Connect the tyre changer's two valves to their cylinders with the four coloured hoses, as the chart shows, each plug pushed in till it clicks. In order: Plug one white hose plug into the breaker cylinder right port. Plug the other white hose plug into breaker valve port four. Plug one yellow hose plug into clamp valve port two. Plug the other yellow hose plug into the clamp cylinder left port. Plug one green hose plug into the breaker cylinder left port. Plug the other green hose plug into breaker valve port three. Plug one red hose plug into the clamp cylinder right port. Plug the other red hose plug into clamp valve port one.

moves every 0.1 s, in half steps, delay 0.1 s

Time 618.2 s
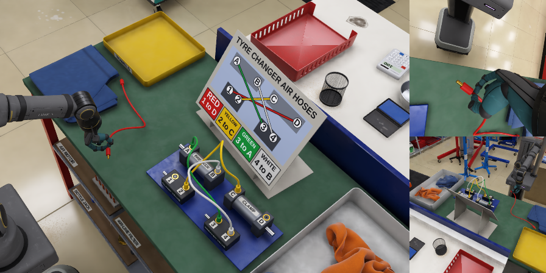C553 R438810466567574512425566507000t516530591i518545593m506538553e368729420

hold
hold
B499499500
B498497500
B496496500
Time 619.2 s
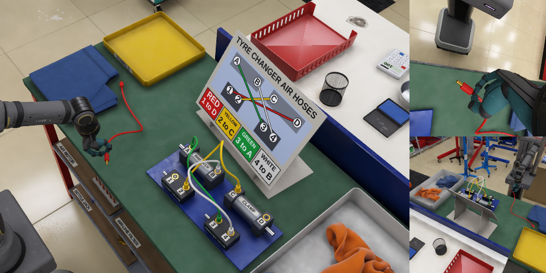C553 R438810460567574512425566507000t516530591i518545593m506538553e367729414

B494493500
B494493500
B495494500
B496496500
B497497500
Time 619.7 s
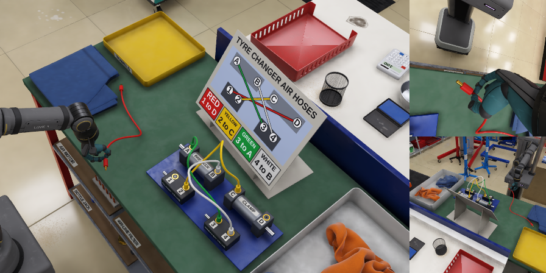C553 R438810456567574512425566507000t516530591i518545593m506538553e367729410

hold
hold
B501499500
B501497500
B500494500
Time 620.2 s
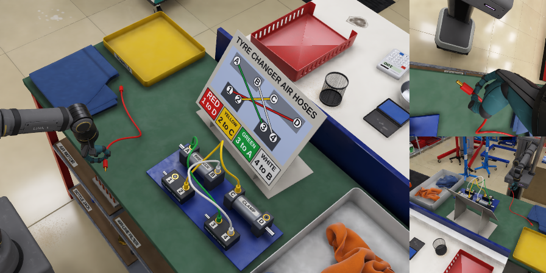C553 R438810455567574512426566507000t516530591i518545593m506538553e367729409

B500493500
B500492500
B501491500
B501490500
B501490500
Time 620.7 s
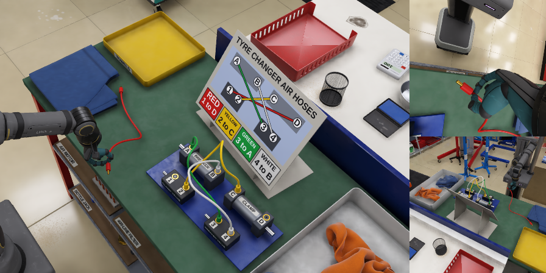C553 R441810452567574512426566507000t516530591i518545593m506538553e370729406

B500490500
B500490500
B501489500
B501490500
B501491500
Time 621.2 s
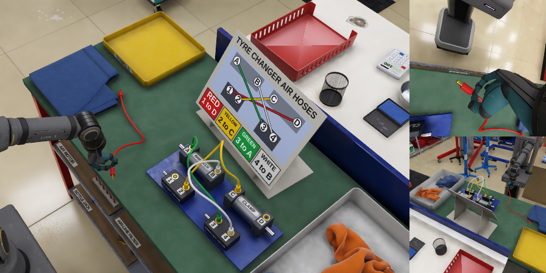C553 R444810448567574512426566507000t516530591i518545593m506538553e373729402

B500492500
B500493500
B500495500
B501496500
hold
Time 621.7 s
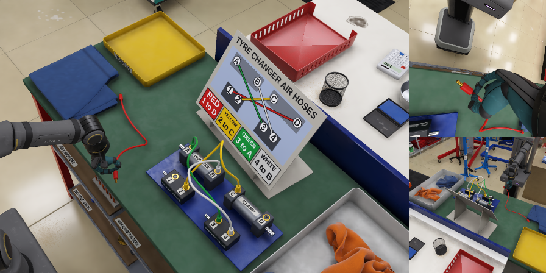C553 R447810445567574512425566507000t516530591i518545593m506538553e376729399

hold
B500499500
B500497500
B500495500
B500494500
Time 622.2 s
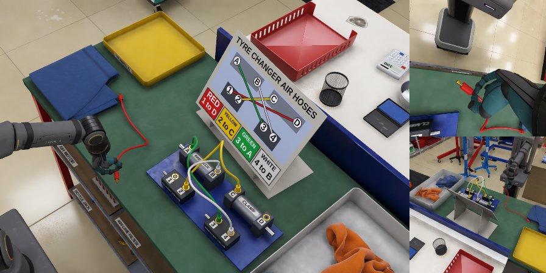C553 R448810444567574512425566507000t516530591i518545593m506538553e377729398

B500493500
B501492500
B501491500
B501490500
B500489500
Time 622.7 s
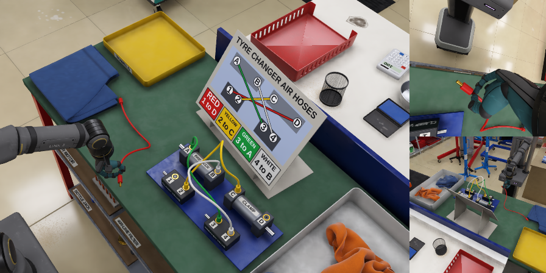C553 R451810441567574512425566507000t516530591i518545593m506538553e380729395

B500489500
B501489500
B501490500
B501491500
B500492500
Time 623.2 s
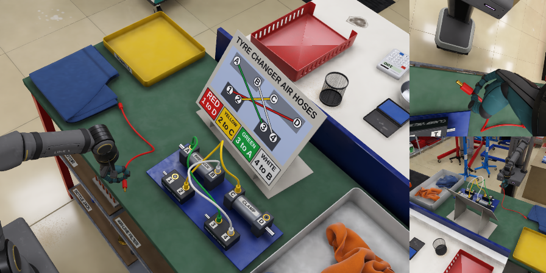C553 R454810437567574512425566507000t516530591i518545593m506538553e383729392

B500492501
B500494501
B501495500
hold
hold
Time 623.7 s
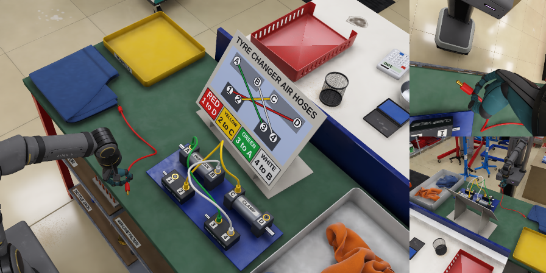C553 R456810435567574512425566507000t516530591i518545593m506538553e385729389

B500499500
B500498500
B500496500
B500495500
B500493500
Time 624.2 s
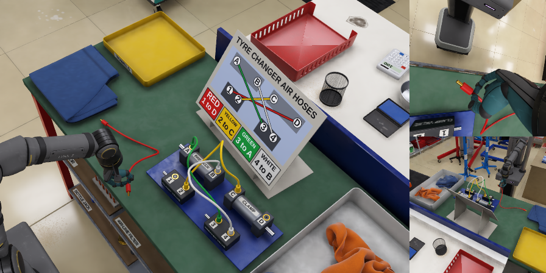C553 R457810434567574512425566507000t516530591i518545593m506538553e386729388

B500492500
B501491500
B501490500
B501490500
B500489500
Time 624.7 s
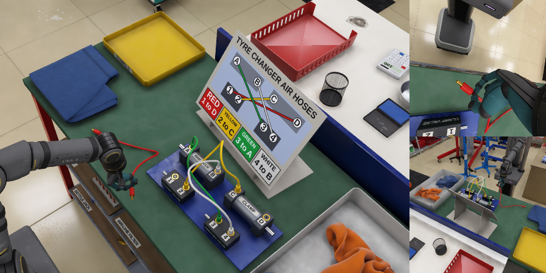C553 R460810431567574512425566507000t516530591i518545593m506538553e389729385

B500489500
B501490500
B501491500
B501491500
B500492500
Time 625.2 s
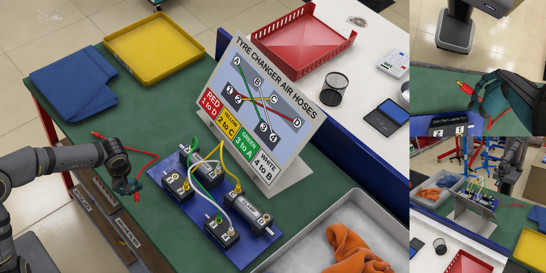C553 R464810427567574512425566507000t516530591i518545593m506538553e393729380

B500493500
B500495500
B501496500
hold
hold
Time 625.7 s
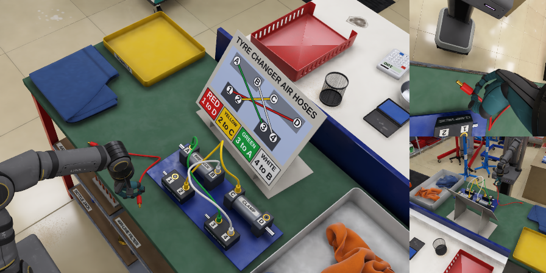C553 R466810425567574512425566507000t516530591i518545593m506538553e395729379

B500499500
B500497500
B500495500
B500494500
B500493500
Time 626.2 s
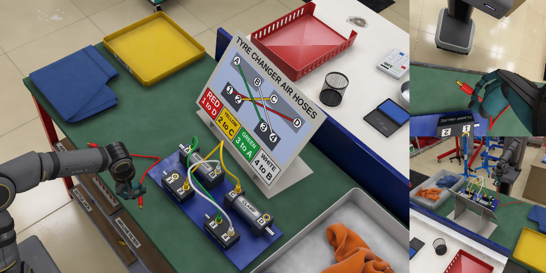C553 R467810423567574512425566507000t516530591i518545593m506538553e396729377

B500491500
B501490501
B501490501
B501490500
B500489500
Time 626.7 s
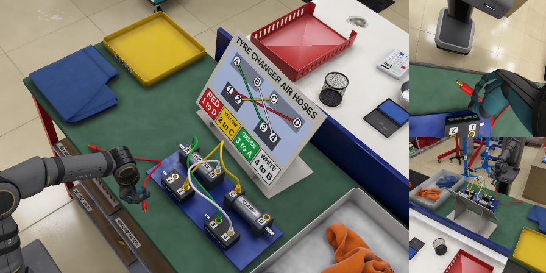C553 R470810420567574512425566507000t516530591i518545593m506538553e399729374

B501489500
B501490500
B501491500
B500492500
B500493500
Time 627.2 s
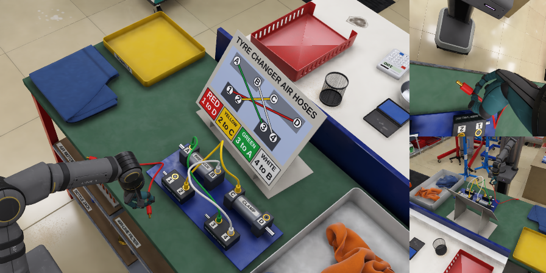C553 R473810416567574512425566507000t516530591i518545593m506538553e402729370

B500494500
B500496500
hold
B500499500
B500499500
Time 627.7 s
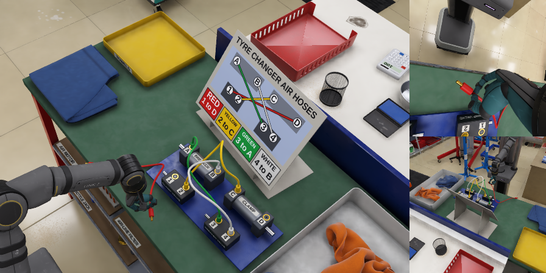C553 R475810415567574512425566507000t516530591i518545593m506538553e404729368

B501497500
B501496500
B500494500
B500493500
B500492500
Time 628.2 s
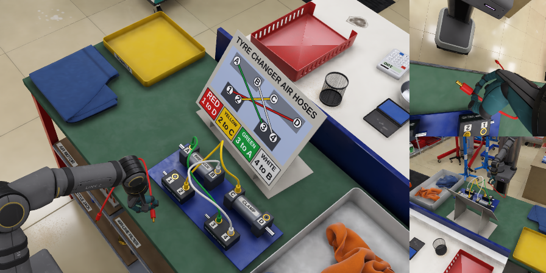C553 R476810413567574512425566507000t516530591i518545593m506538553e405729367

B501491500
B501490500
B501489500
B500489500
B500490500
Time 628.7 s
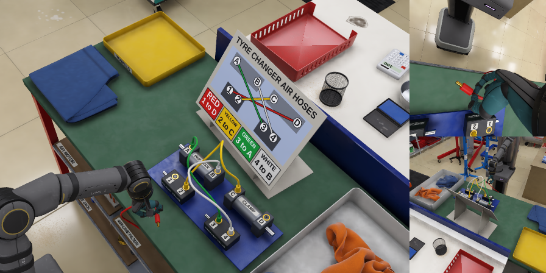C553 R480810409567574512425566507000t516530591i518545593m506538553e409729364

B501490500
B501490500
B501491500
B500493500
B500494500
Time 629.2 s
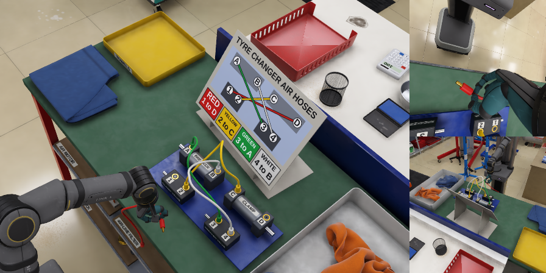C553 R483810405567574512425566507000t516530591i518545593m506538553e413729359

B500495500
B501496500
hold
B500499500
B500497500
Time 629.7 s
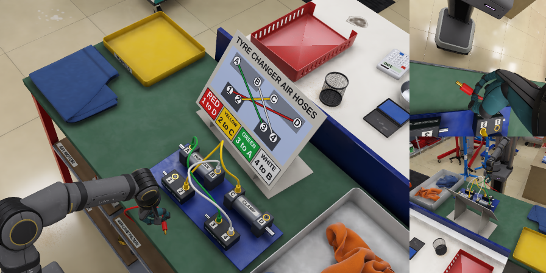C553 R485810404567574512425566507000t516530591i518545593m506538553e414729358

B500494500
B500492500
B500491500
B501492500
B501494500
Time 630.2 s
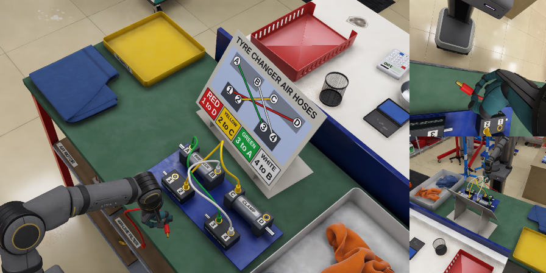C553 R487810402567574512425566507000t516530591i518545593m506538553e416729356

hold
hold
hold
hold
hold
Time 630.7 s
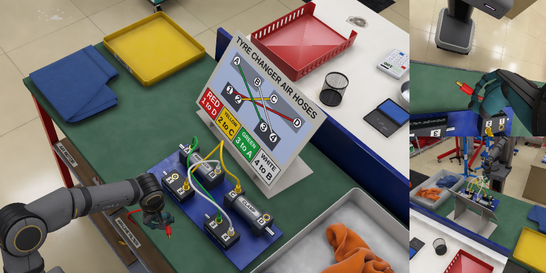C553 R488810401567574512425566507000t516530591i518545593m506538553e417729355

hold
hold
hold
hold
hold
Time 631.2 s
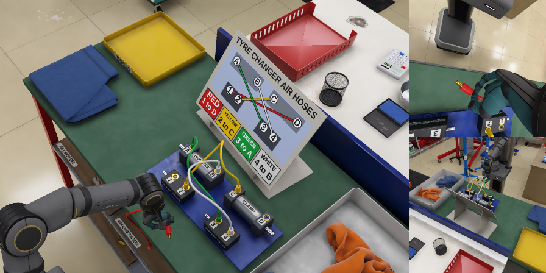C553 R488810401567574512425566507000t516530591i518545593m506538553e417729355

hold
hold
hold
hold
hold
